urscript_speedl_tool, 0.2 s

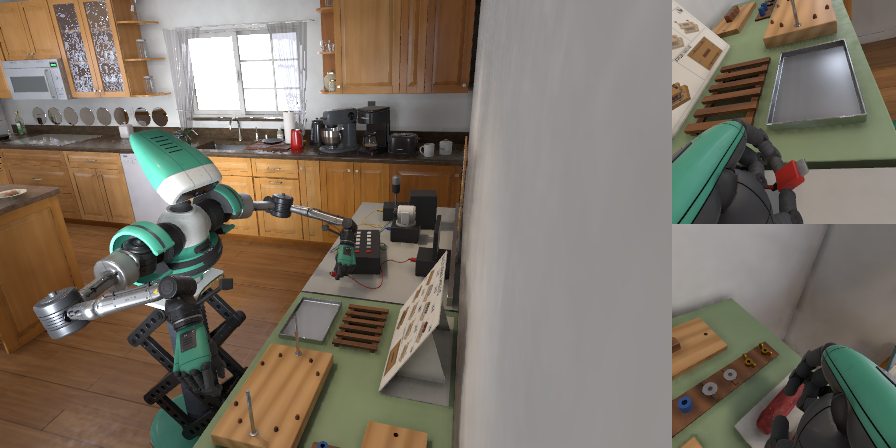R -257 626 667, 34 94 4, 11 0 -99, 11, tips 17 28 106, 17 66 108, 6 44 74, -10 40 66, -22 40 59. L -29 846 1477, -32 95 -4, -13 0 99, 7, tips 18 -31 106, 18 -61 109, 6 -45 63, -10 -43 56, -22 -42 51. Base. Camera 899, -1 38 92, 100 3 0

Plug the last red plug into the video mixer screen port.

speedl(in_tool([0.000, 0.000, 0.000, 0.00, 0.00, 0.00]), a=5) # right
rq_move(225) # right
set_thumb([0.000, 0.000, 0.000]) # right
set_index([0.000, 0.000, 0.000]) # right
set_middle([0.000, 0.000, 0.000]) # right
set_ring([0.000, 0.000, 0.000]) # right
set_little([0.000, 0.000, 0.000]) # right
speedl(in_tool([0.080, 0.045, -0.065, 0.42, -0.14, -1.12]), a=5) # left
rq_move(255) # left
set_thumb([0.004, -0.014, -0.005]) # left
set_index([0.004, 0.017, -0.012]) # left
set_middle([0.000, 0.000, 0.000]) # left
set_ring([0.000, 0.000, 0.000]) # left
set_little([0.000, 0.000, 0.000]) # left
set_base([0.000, 0.000, 0.00])
